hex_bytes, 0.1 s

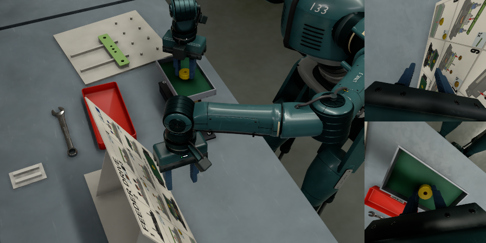R -11 985 1231, 0 100 1, 93 0 -37, 32. L -21 978 828, 0 100 1, -93 0 -37, 50. Base. Camera 1128, -1 69 72, 100 2 0

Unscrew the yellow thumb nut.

8008008007FE7FA7F894A8008008008008008008B0800800800
